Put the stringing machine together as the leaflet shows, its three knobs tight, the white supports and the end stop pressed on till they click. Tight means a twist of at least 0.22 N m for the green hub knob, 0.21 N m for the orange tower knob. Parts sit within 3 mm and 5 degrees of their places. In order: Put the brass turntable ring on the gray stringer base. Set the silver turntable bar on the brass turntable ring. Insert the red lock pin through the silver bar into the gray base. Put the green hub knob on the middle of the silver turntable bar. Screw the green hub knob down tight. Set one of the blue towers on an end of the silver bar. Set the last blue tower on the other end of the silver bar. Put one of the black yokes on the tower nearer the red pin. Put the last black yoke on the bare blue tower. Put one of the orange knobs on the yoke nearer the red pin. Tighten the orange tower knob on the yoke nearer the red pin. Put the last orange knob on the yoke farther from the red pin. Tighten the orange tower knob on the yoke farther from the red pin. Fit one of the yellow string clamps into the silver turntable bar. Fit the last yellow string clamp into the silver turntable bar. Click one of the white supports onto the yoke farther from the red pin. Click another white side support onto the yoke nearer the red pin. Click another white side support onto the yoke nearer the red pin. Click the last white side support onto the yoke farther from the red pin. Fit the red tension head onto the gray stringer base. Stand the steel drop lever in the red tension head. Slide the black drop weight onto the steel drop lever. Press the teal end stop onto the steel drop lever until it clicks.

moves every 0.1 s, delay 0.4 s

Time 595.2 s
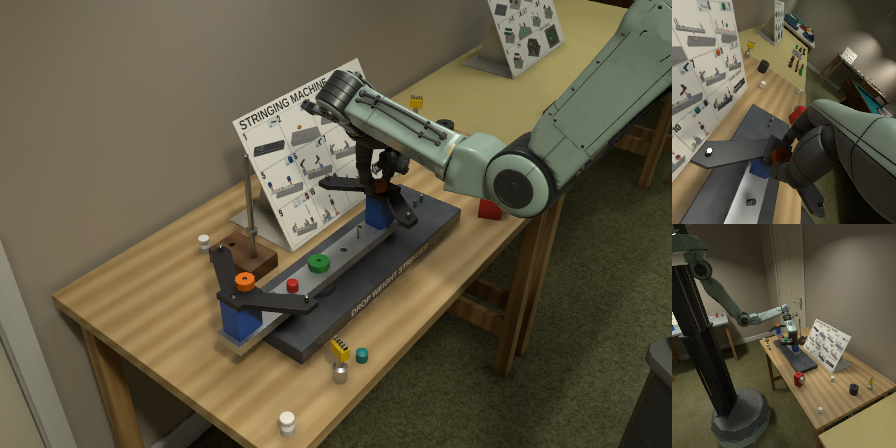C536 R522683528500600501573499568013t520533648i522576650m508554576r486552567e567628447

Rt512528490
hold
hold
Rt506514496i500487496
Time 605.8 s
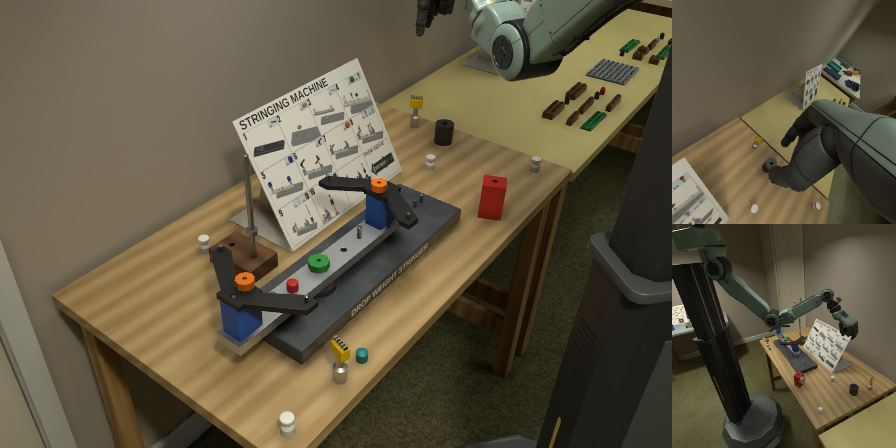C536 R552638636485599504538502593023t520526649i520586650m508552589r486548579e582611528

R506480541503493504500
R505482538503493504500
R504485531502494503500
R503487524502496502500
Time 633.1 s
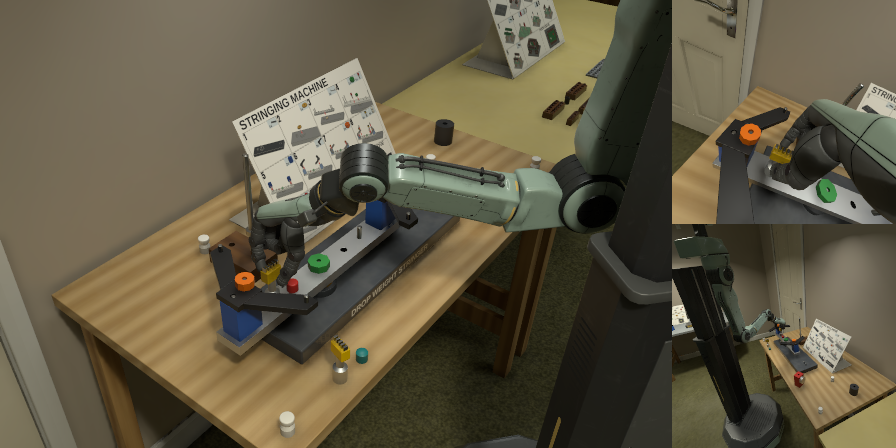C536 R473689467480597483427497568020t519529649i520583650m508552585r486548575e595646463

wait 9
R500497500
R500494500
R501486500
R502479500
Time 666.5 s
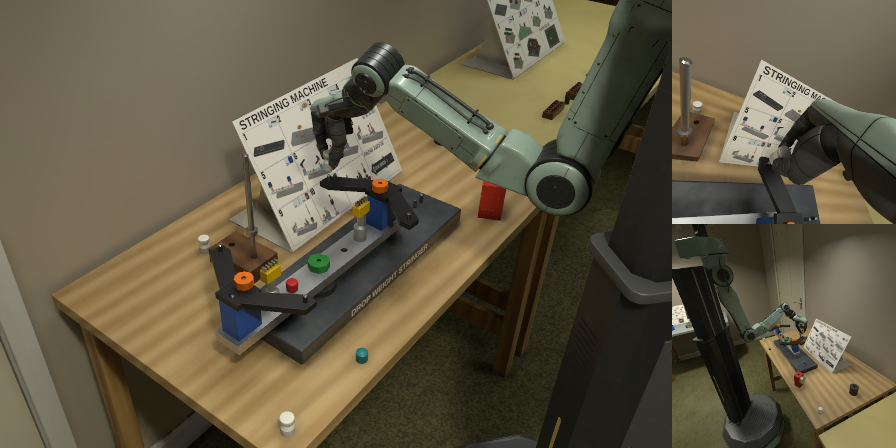C536 R497673536497600503453496588003t520541648i521573650m509554576r486551568e589645472

R500504499
R500502500
R500501500
hold
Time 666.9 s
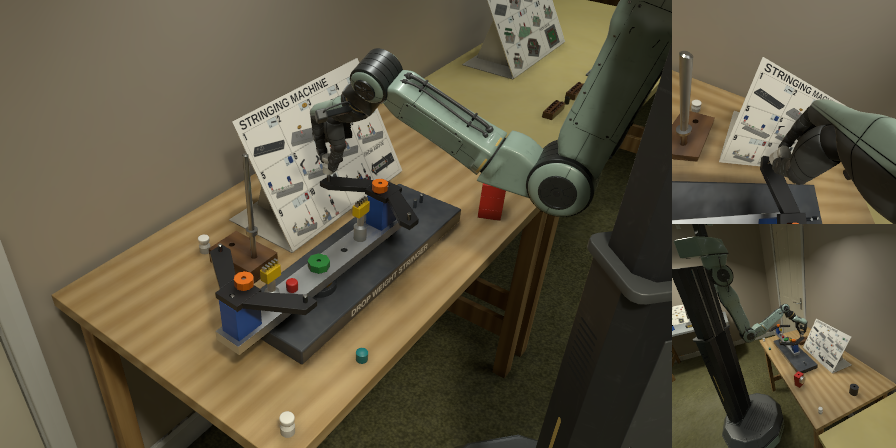C536 R497676536497600504453496588003t520541648i521573650m509554576r486551568e589645472

hold
hold
R500500501
R500501501499500501500
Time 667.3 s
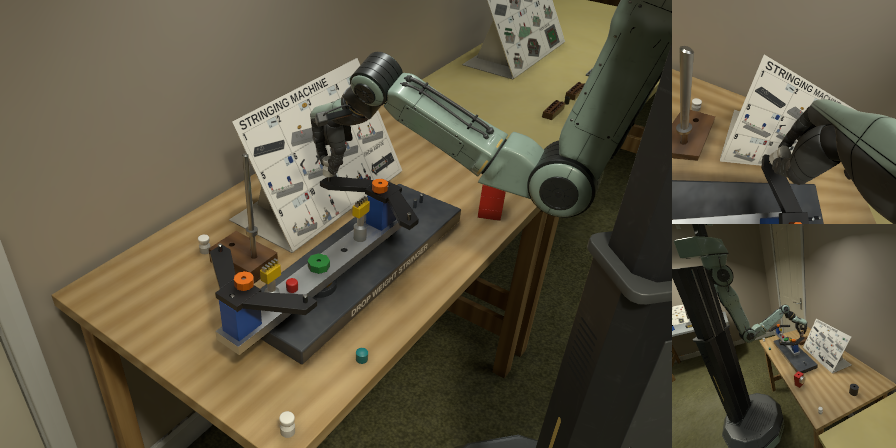C536 R497677536497600504453496588003t520541648i521573650m509554576r486551568e590645472

R499502501
R500503501
R500503500
R500504500
R500500500
hold
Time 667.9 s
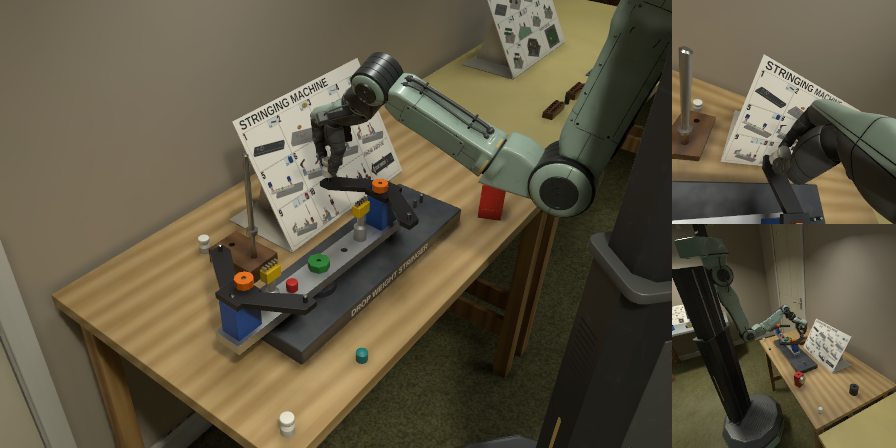C536 R496677536496600503453496588003t520541648i521573650m509554576r486551568e590645472

hold
hold
hold
hold
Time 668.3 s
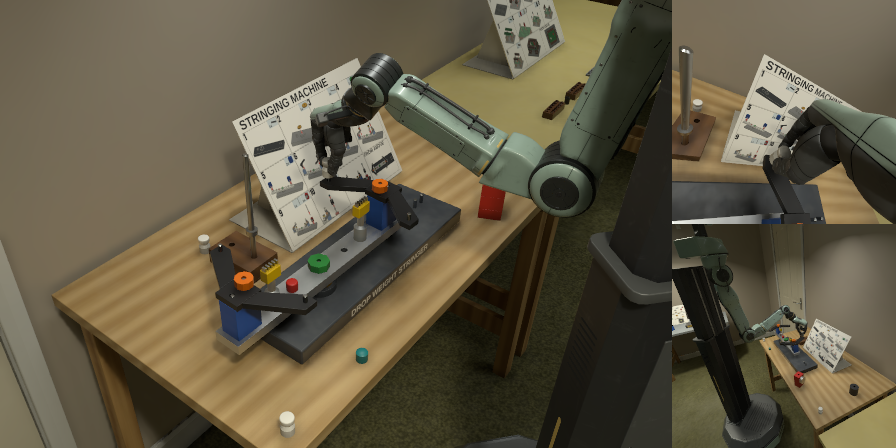C536 R496677536496600503453496588003t520541648i521573650m509554576r486551568e590645472

hold
R500500501
R501500501500500499500
hold
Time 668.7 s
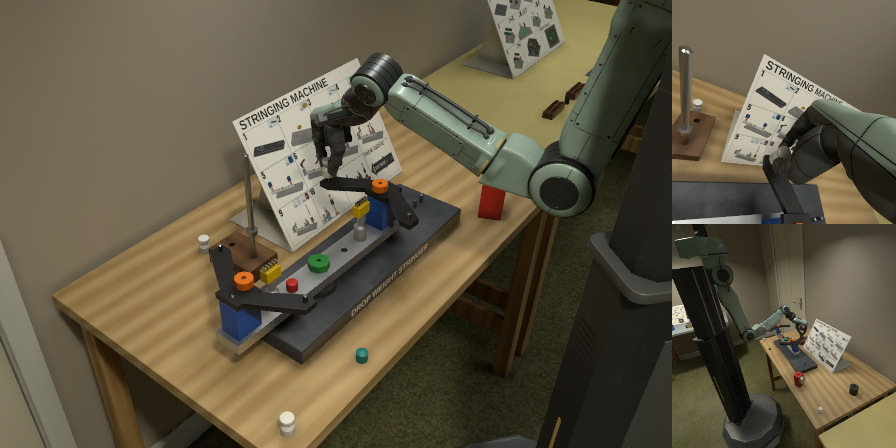C536 R496677536496600503453496588003t520541648i521573650m509554576r486551568e590645472

R501501500
hold
hold
hold
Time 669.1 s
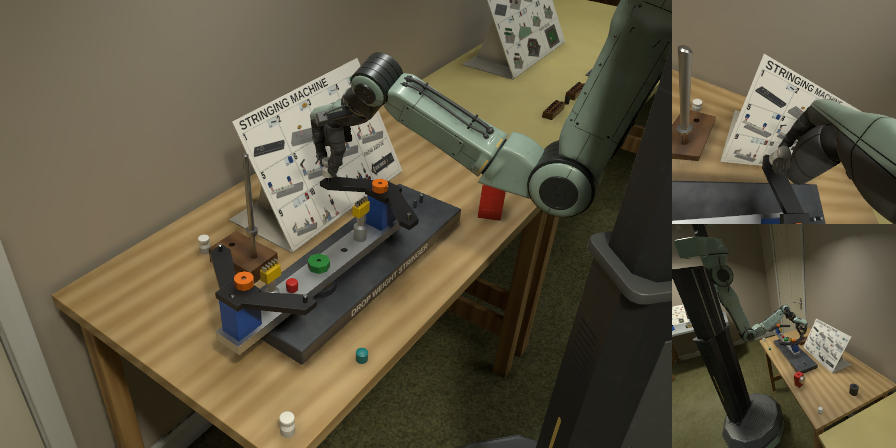C536 R497677536497600503453496588003t520541648i521573650m509554576r486551568e590645472

hold
R500502500
R500503500
R500504500
R500504500
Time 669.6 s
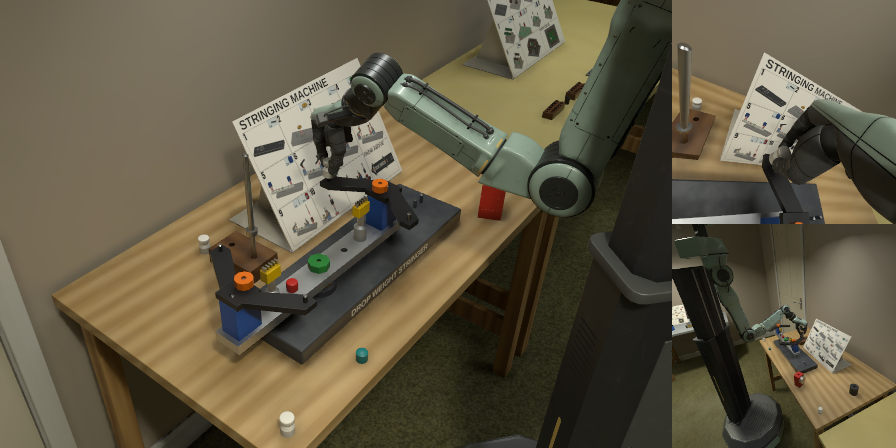C536 R497678536497600503453496588003t520541648i521573650m509554576r486551568e590645472

R500504500
R500503500
R500503500
R500503500
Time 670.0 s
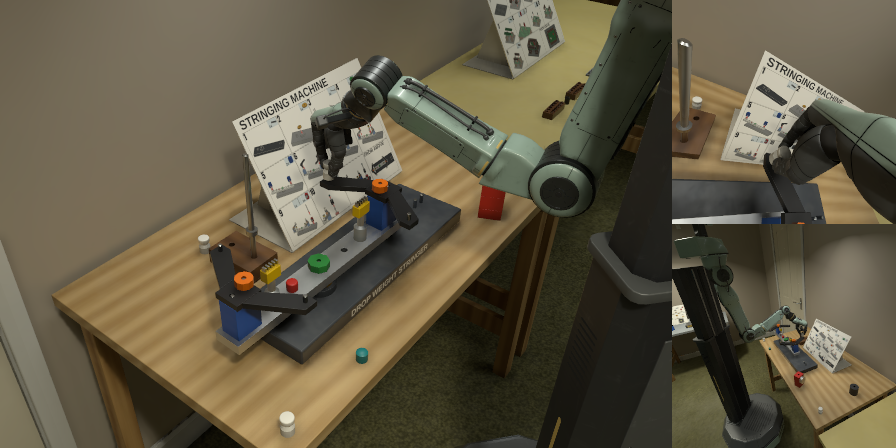C536 R497679536497600503453497588003t520541648i521573650m509554576r486551568e590645472

R500504500
hold
R501504500
hold
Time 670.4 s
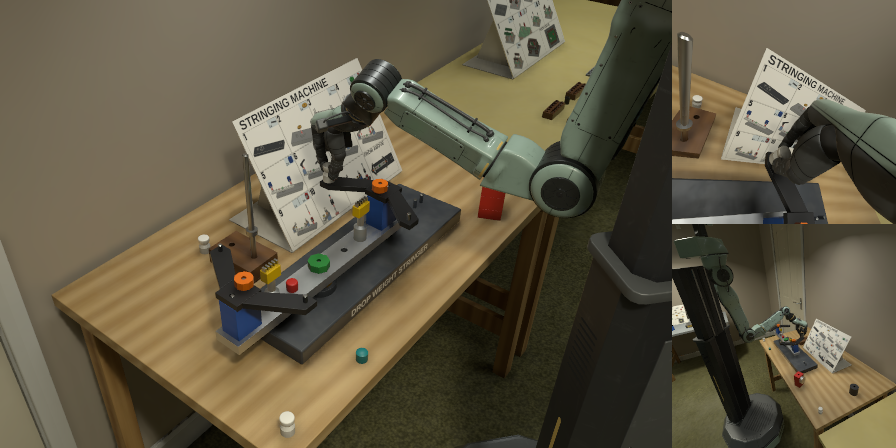C536 R497680536497600503453496588003t520541648i521572650m509554576r486551568e591645471

R500503500
R500502501
hold
R501502500
R501501499
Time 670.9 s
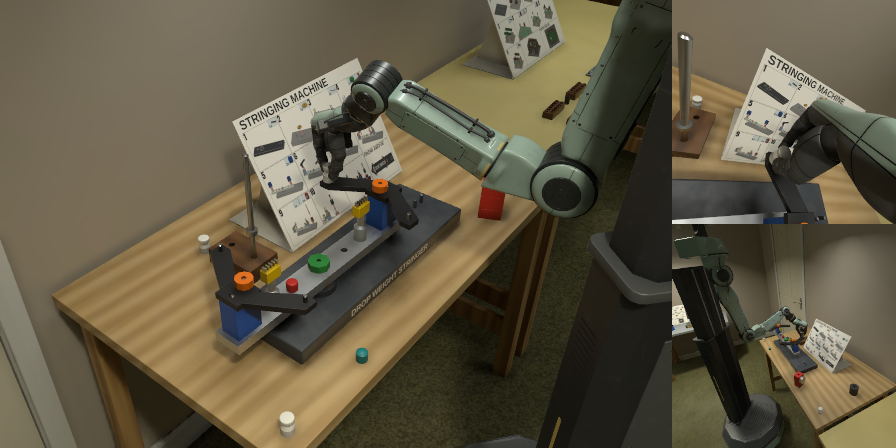C536 R497681536497600503453496588003t520541648i521572650m509554576r486551568e591645471

hold
R501500500
R500500499
R499502499
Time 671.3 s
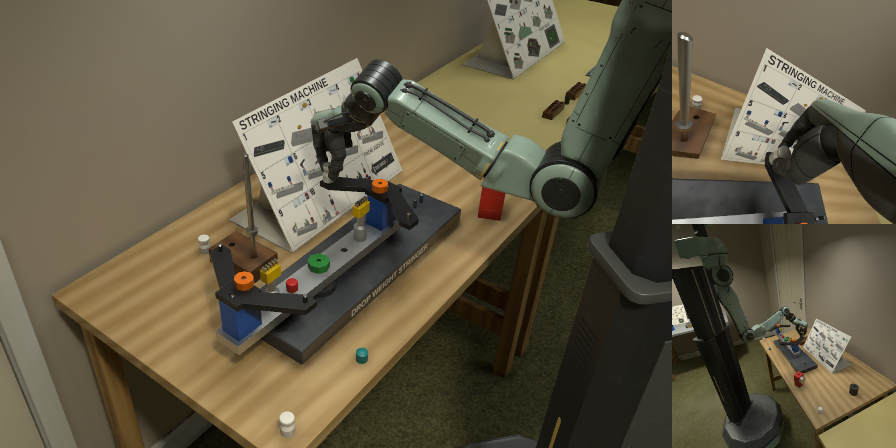C536 R497680536497600503453496588003t520541648i521572650m509554576r486551568e591645471

R499503499i504476490
hold
R500503499
R499502499
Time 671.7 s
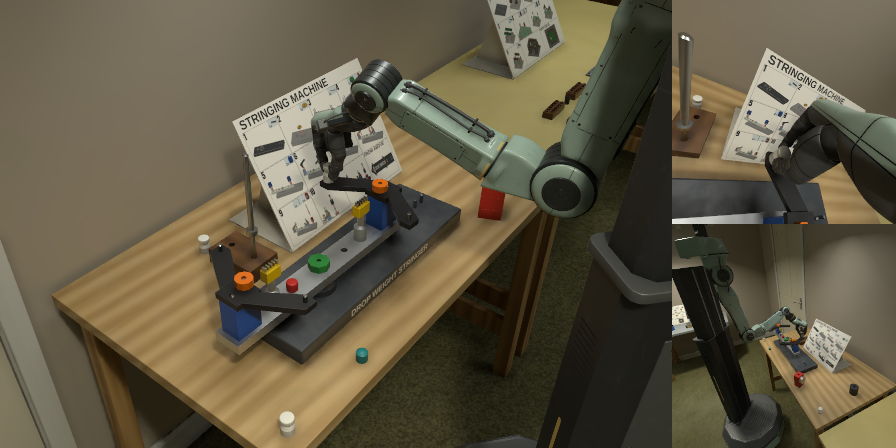C536 R497680536497600503453496588003t520541648i521572650m509554576r486551568e591645471

R498501500
R498502501
R499501501
R500500502
R499501502
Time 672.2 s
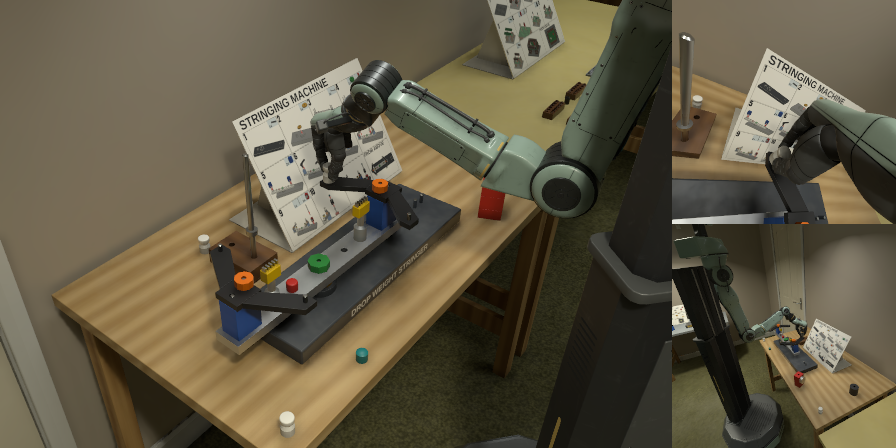C536 R497680536497600503454496588003t520541648i521572650m509554576r486551568e591645471

R499500502
R500499502
R501501501
R500502501
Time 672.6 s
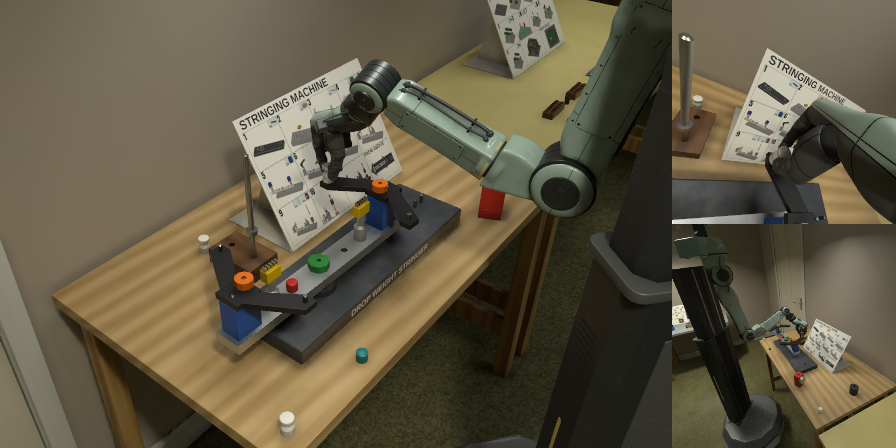C536 R496680536497600503453496588003t520541648i521572650m509554576r486551568e590645472

R500503501
R500504500
R500505500
R501504502
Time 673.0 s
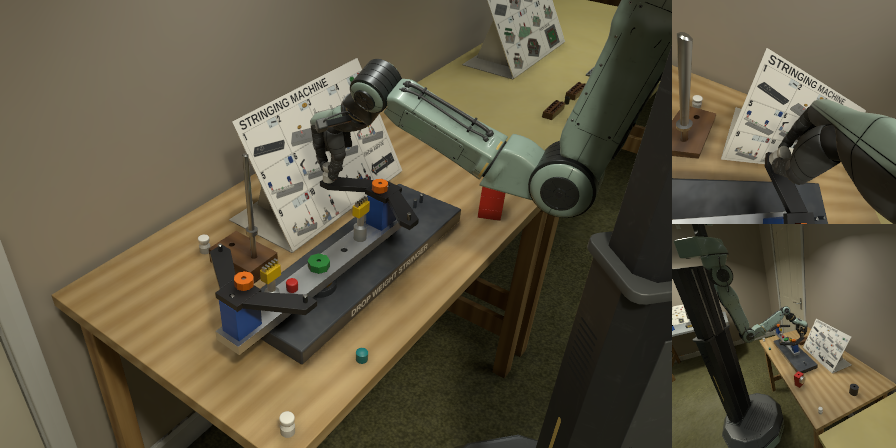C536 R497681536497600503453496588003t520541648i521572649m509554576r486551568e590645472

R501502501
R501503500
hold
R501504500
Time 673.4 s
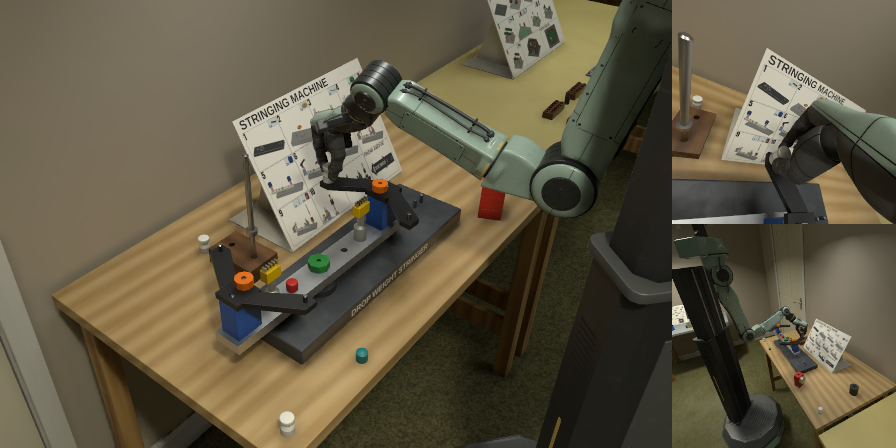C536 R497681536497600503453496588003t520541648i521572649m509554576r486551568e591645471

hold
hold
R502503500
hold
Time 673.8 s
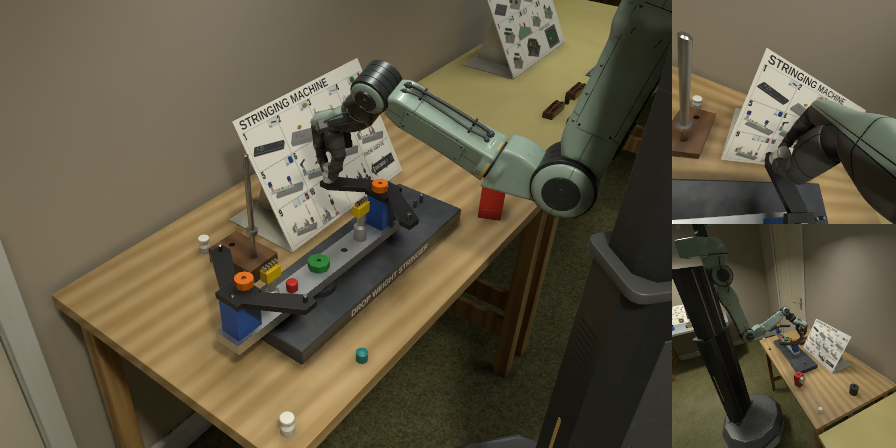C536 R497681536497600503453496588003t520541648i521572649m509554576r486551568e591645471

hold
R501503499
R501504499
R501505500
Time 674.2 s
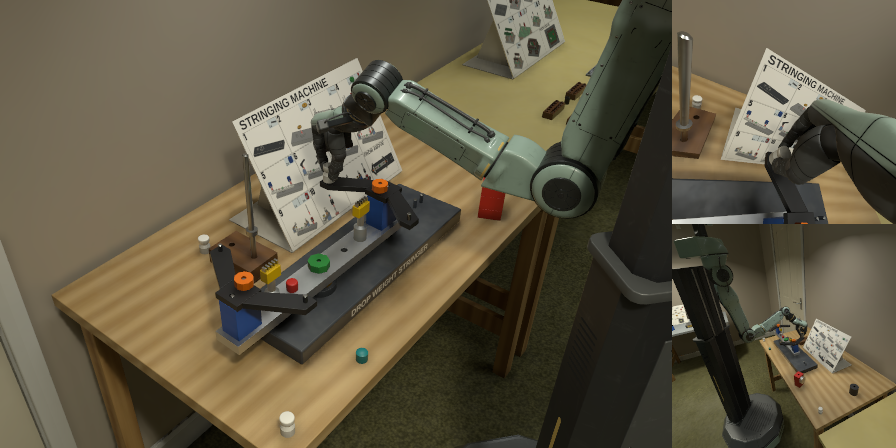C536 R497681536497600503453496588003t520541648i521572649m509554576r486551568e591645471

hold
R502503498
hold
R501503499
R501504499
hold
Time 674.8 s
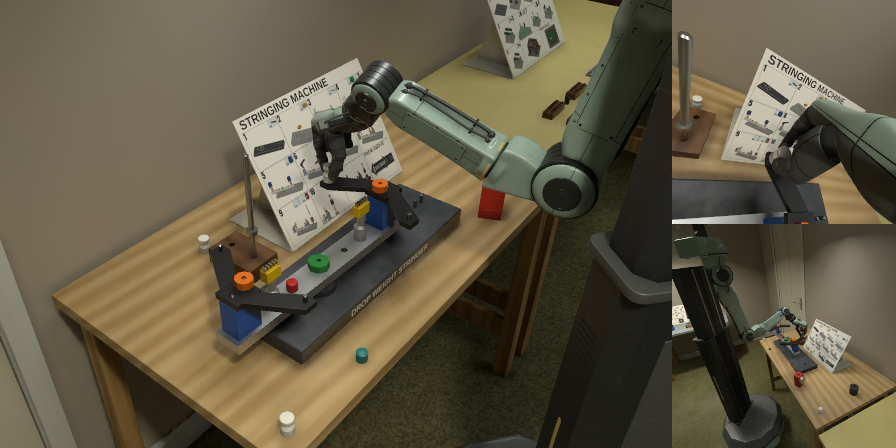C536 R497681536497600503453496588003t520541648i521572649m509554576r486551568e591645471

hold
hold
R501503498
hold
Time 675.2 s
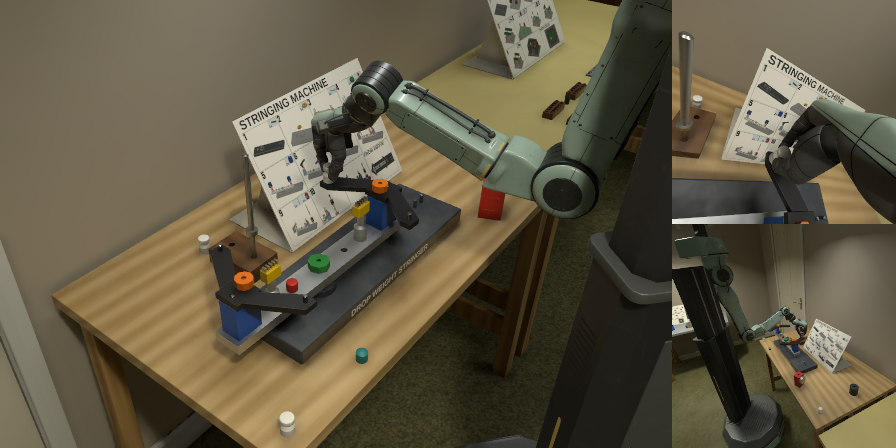C536 R497681536497600503453496588003t520541648i521572649m509554576r486551568e591645471

R500502498
R499501497
hold
R499501499
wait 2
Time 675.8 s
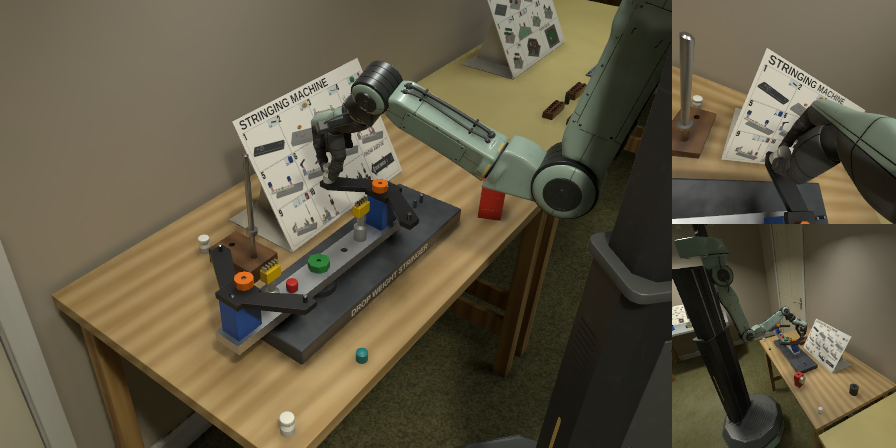C536 R497681535497600503453496588003t520541648i521572649m509554576r486551568e591645471

R500502499
R500503499
R500504499
hold
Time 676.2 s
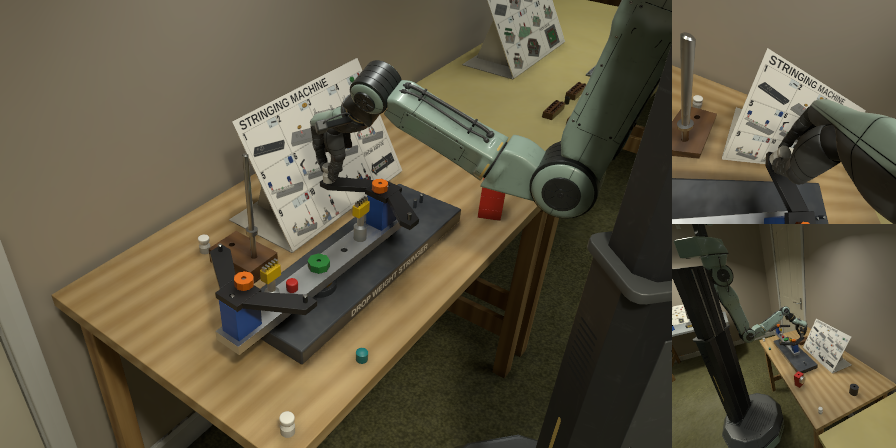C536 R497681535497600503454496588003t520541648i521572649m509554576r486551568e591645471

R498503500
R498502501
R498502501
R498501501
R498501502
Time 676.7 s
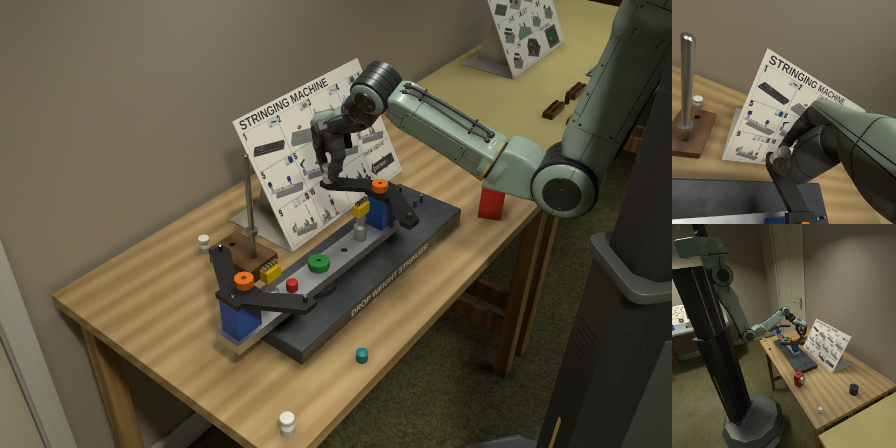C536 R496681535497600503453496588003t520541648i521572649m509554576r486551568e591645471

R499502501
R500502500
R500503500
hold
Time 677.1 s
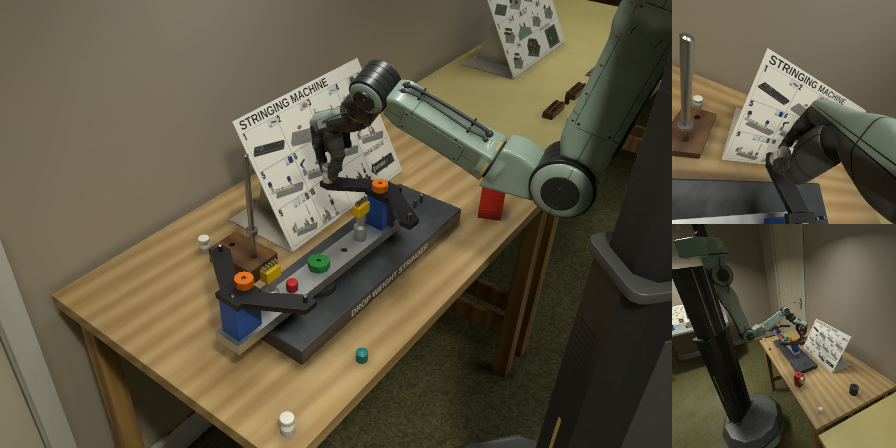C536 R496681536497600503453497588003t519541648i521571649m509554576r486551568e590645472

R499504501
R499503502
R500502502
R500502501
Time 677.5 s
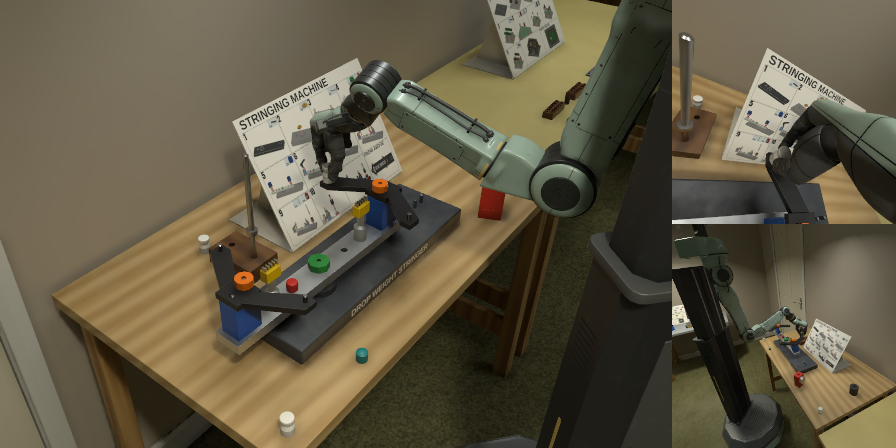C536 R496681536497600503453496588003t519541648i521572649m509554576r486551568e590645471

R500503500
hold
R500504501
hold
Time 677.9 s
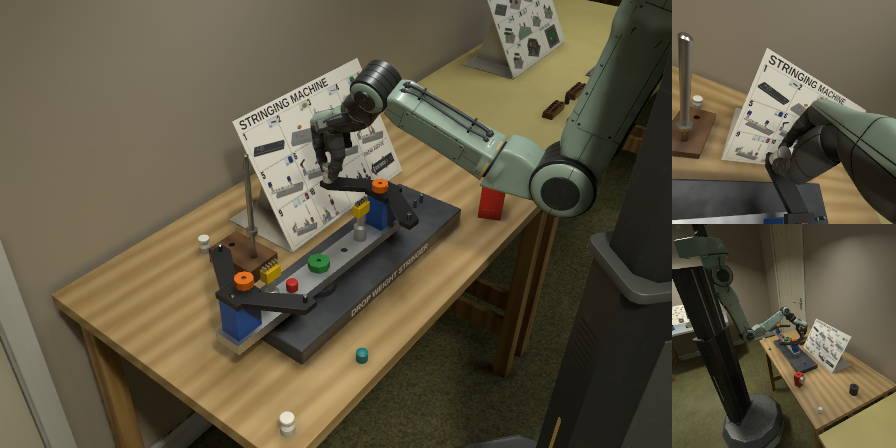C536 R496681536497600503453496588003t520541648i521571649m509554576r486551568e590645472

R501503502
R501502503
R500502504
R501501503
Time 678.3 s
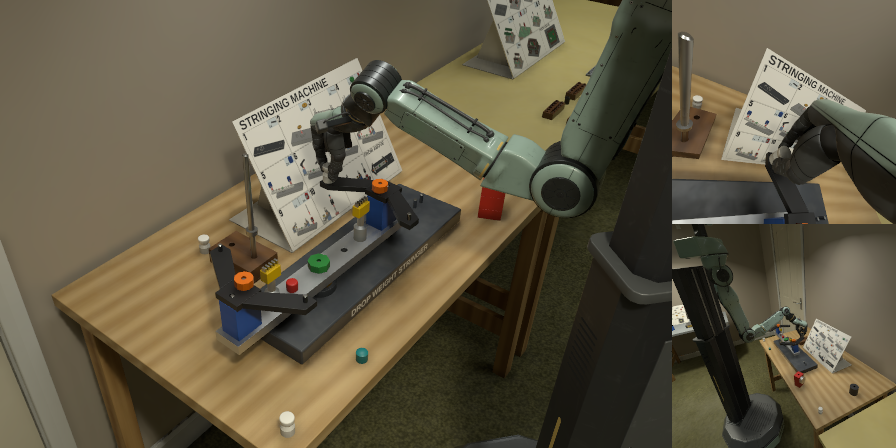C536 R496681536497600503453496588003t520541648i521571649m509554576r486551568e590645471

R502501502
R501502501
R501503501
hold
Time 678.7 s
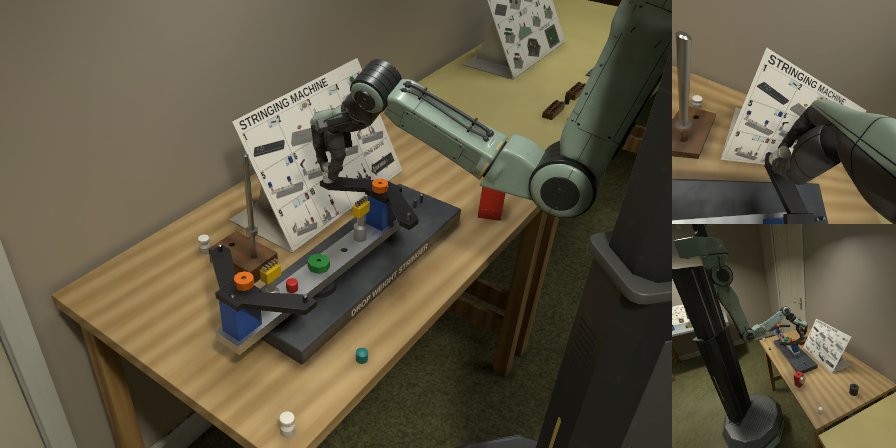C536 R497681536497600502453497588003t520540648i521571649m509554576r486551568e590645472

R501504501
R501504501
R503502501
R503502502
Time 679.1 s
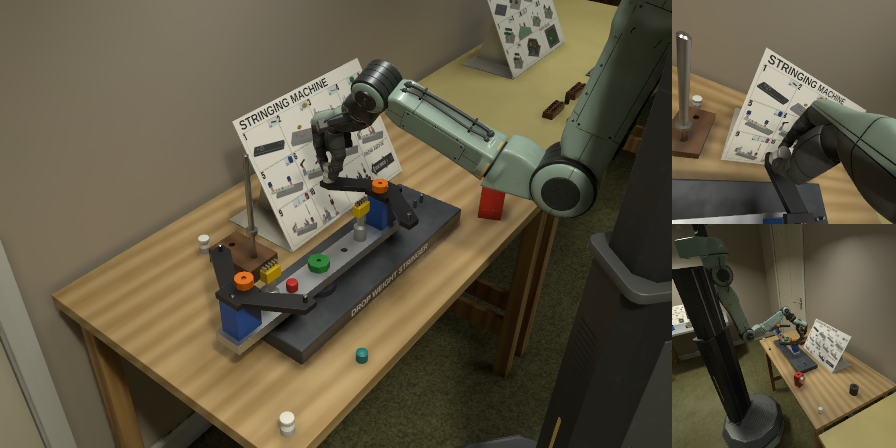C536 R497681536497600503453496588003t521540648i521571649m509554576r486551568e591645471

R503502502
R503501500
hold
R502503500
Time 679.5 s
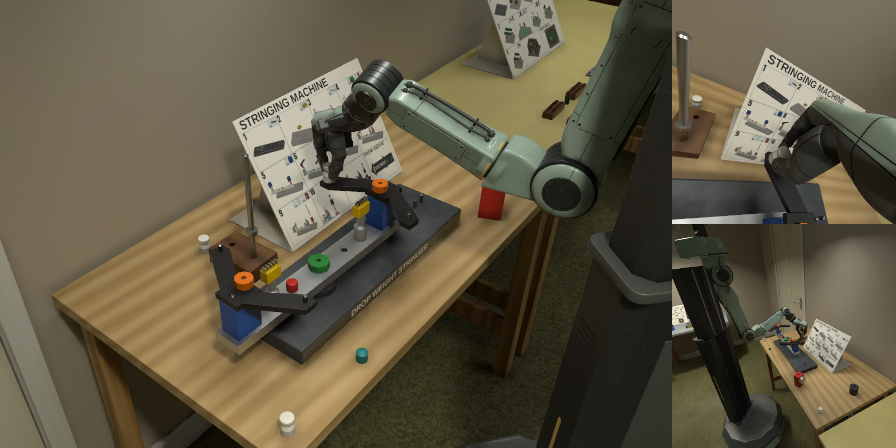C536 R497681536497600503453496588003t521540648i521571649m509554576r486551568e591645471

R501503500
R501504500
hold
R503503499
R503502499
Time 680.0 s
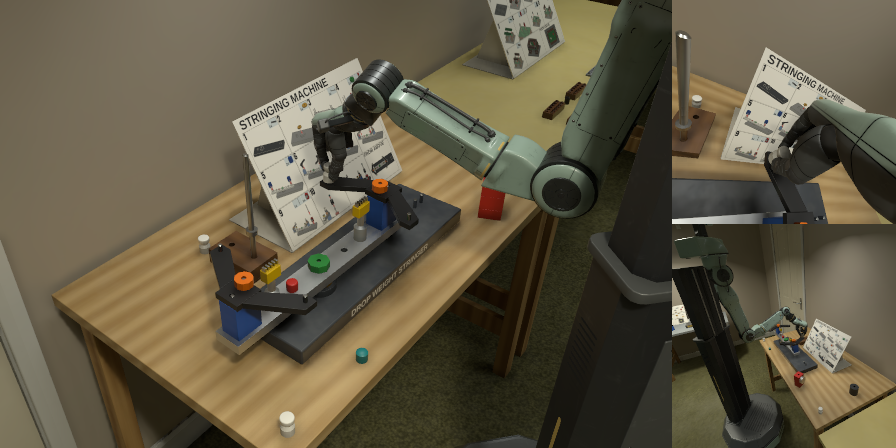C536 R497681536497600503453496588003t521540648i521571649m509554576r486551568e591645471

Rt501523492
R503501498
hold
R501502500
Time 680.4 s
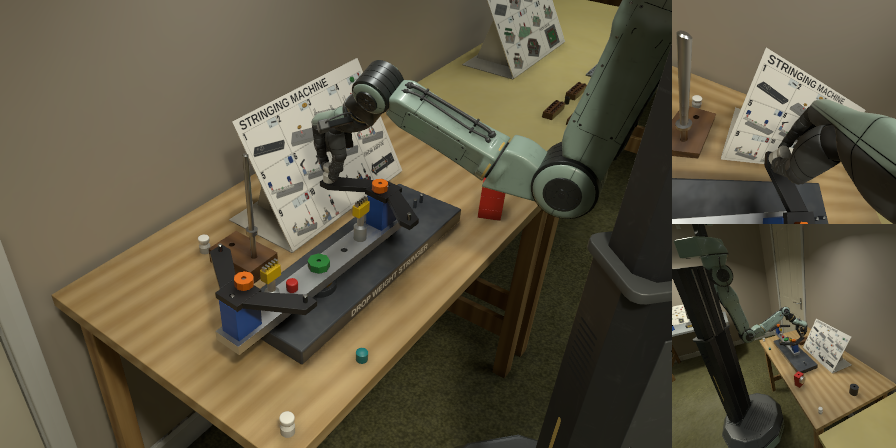C536 R497681536497600503453496588003t521541648i521571649m509554576r486551568e591645471

R501503500
R502504500
R501504500
R501504499
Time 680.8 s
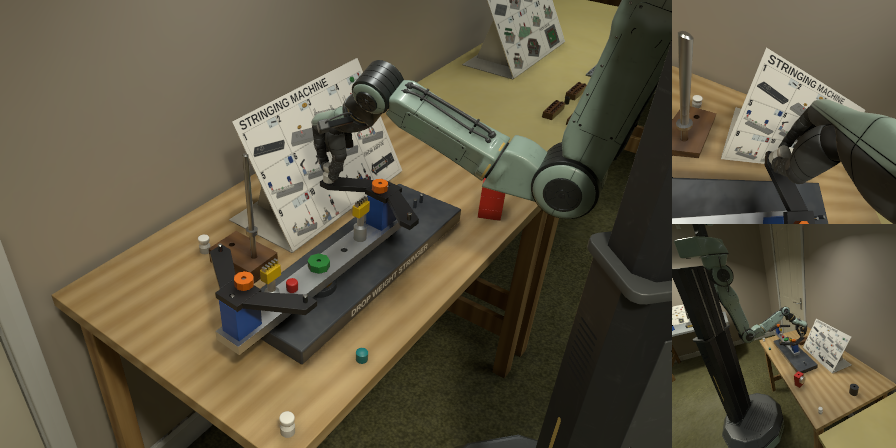C536 R497681536497600503453496588002t521541648i521572649m509554576r486551568e591645471

R502503498
R502503498
R501502497
R501501498
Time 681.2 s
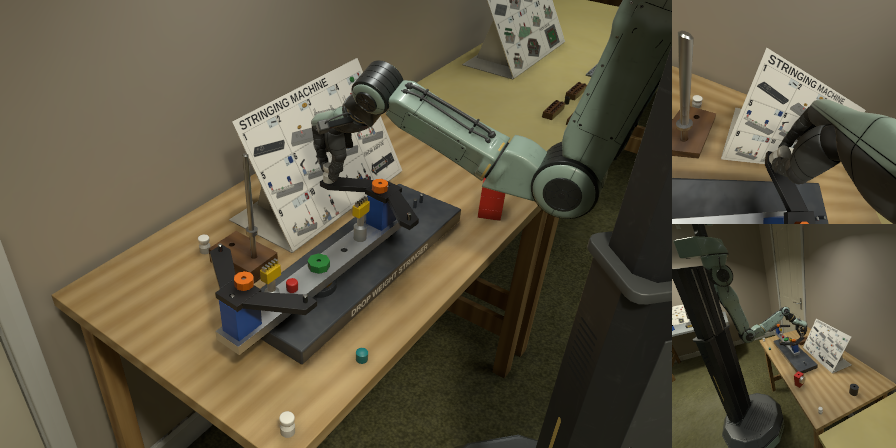C536 R497681536497600503453496588002t520541648i521572649m509554576r486551568e591645471

R501502499
R501503500
hold
R501504499
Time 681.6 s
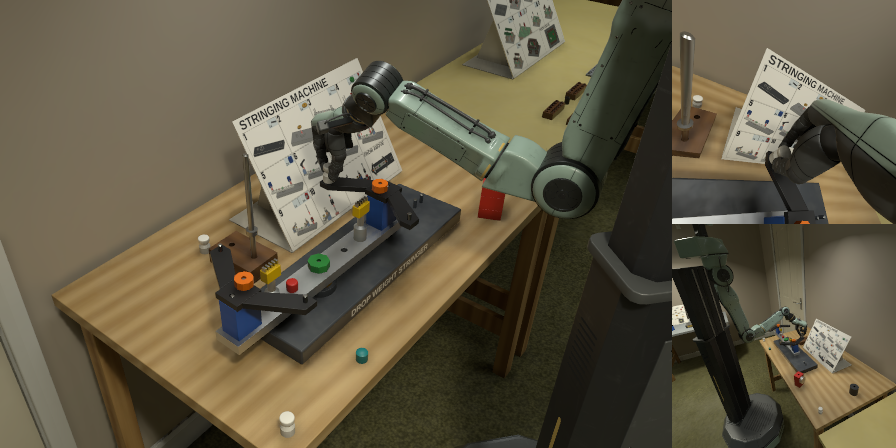C536 R497681535497600503453496588002t520542648i521572649m509554576r486551568e591645471

hold
R499503499
R499503498
R499502497
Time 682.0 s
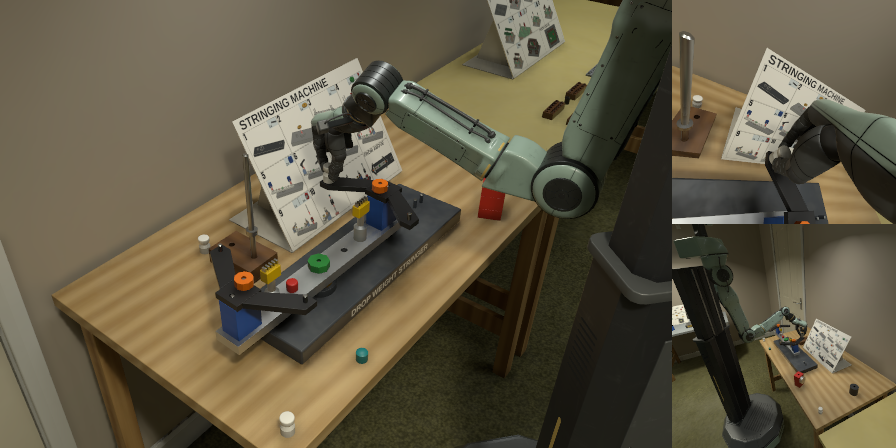C536 R497681536497600503453496588002t520541648i521572649m509554576r486551568e591645471

R498501499
R498501500
hold
R498500501
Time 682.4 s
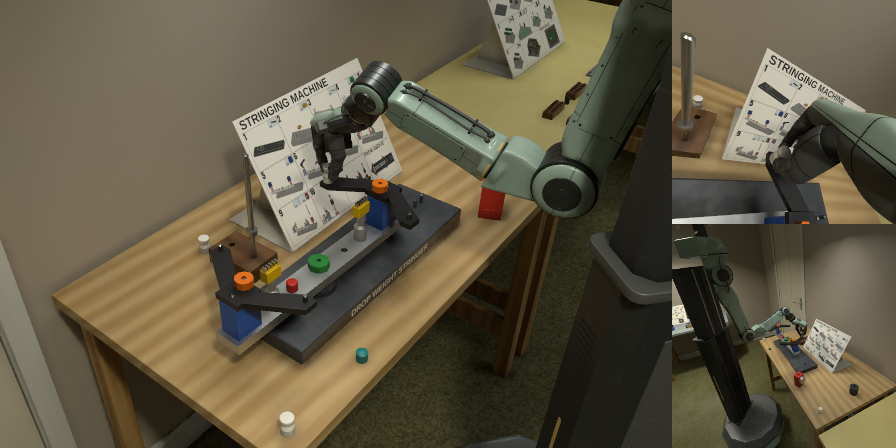C536 R497681535497600503453496588002t519541648i521572649m509554576r486551568e591645471

R497501501
R497502501
R498503500
R500503500
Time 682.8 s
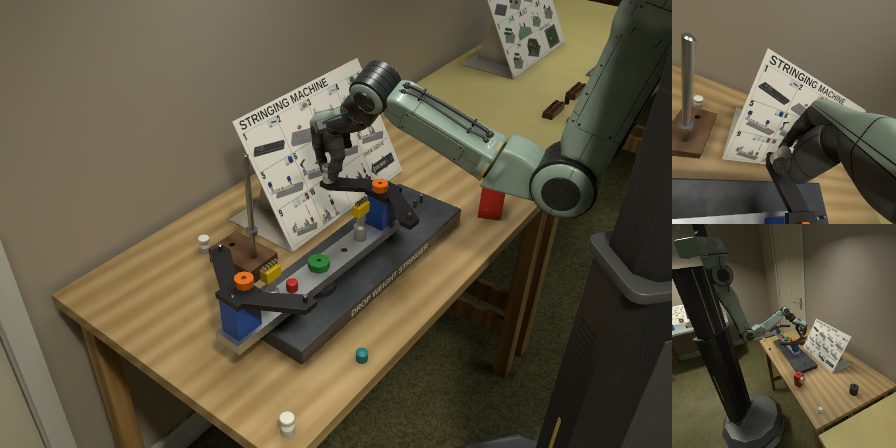C536 R496681535497600503453496588002t519541648i521572649m509554576r486551568e590645471

hold
R499504500
R500505500
hold
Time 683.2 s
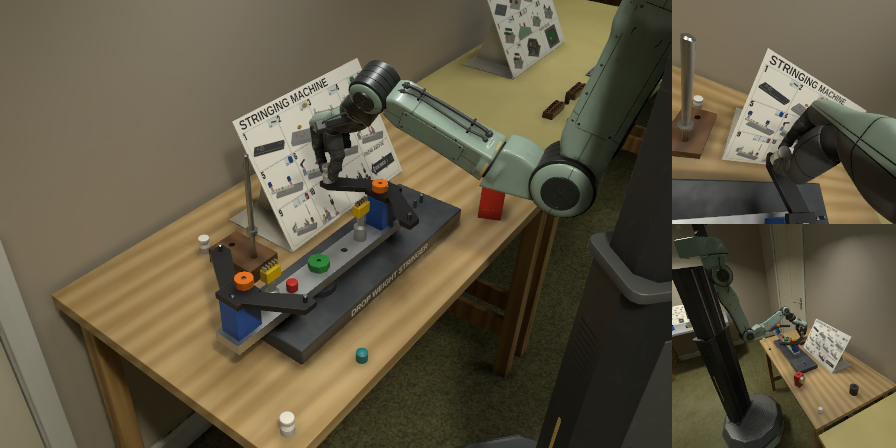C536 R496681535497600503453496588002t518541648i521572649m509554576r486551568e590645472

R500504500
hold
R500504500
R500505500
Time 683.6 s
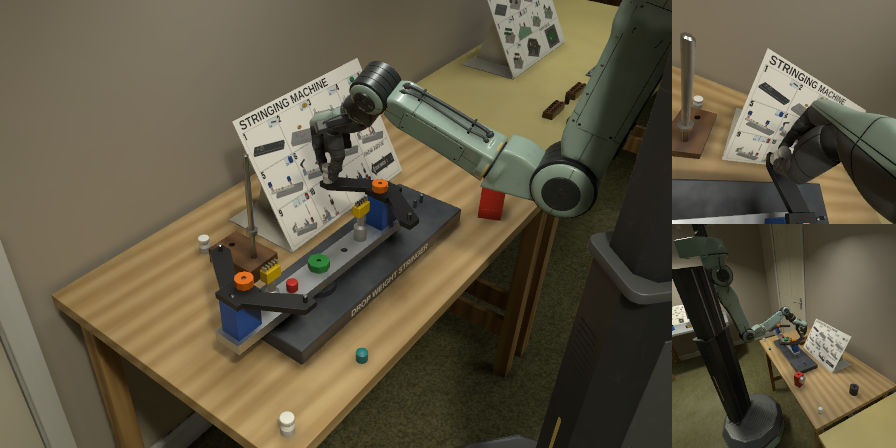C536 R496681535497600503453496588002t518541648i521572649m509554576r486551568e590645471

R500506500t505523492i504478492
R500507499
R500508499500500499500
hold
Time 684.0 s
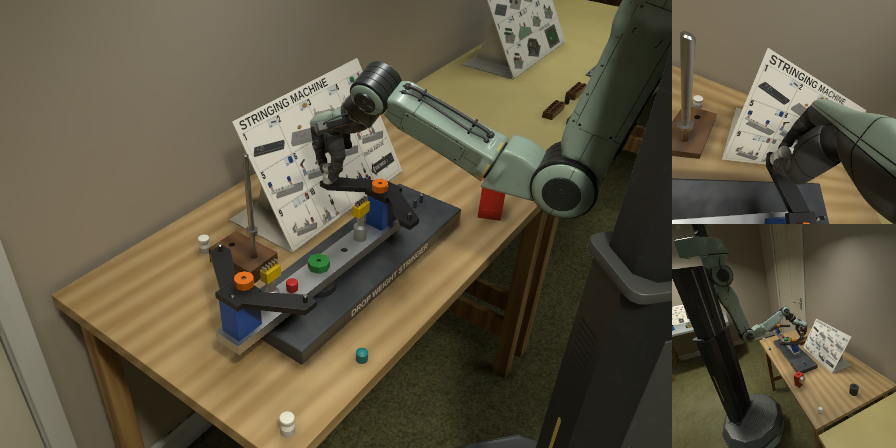C536 R496681535497600503453496588002t518541648i521571649m509554576r486551568e591645471

R500509499500500500500
hold
R501510500t504523491
R499501501500500500500
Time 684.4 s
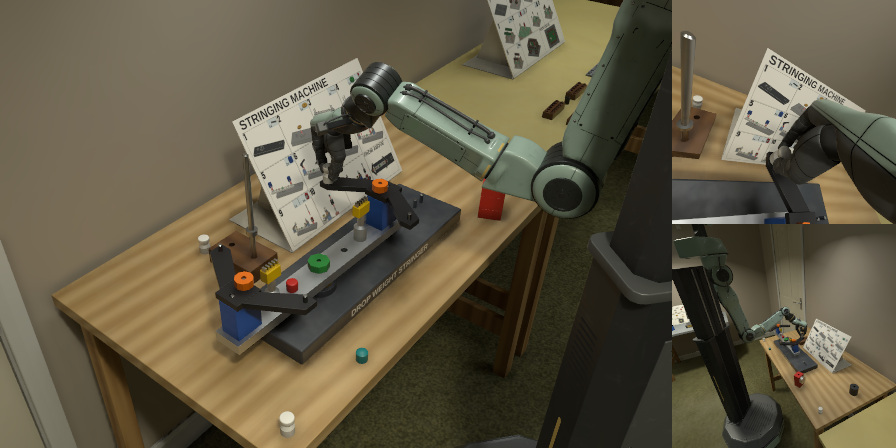C536 R496681535497600504453495588002t519541648i522572649m509554576r486551568e591645471

hold
hold
hold
hold
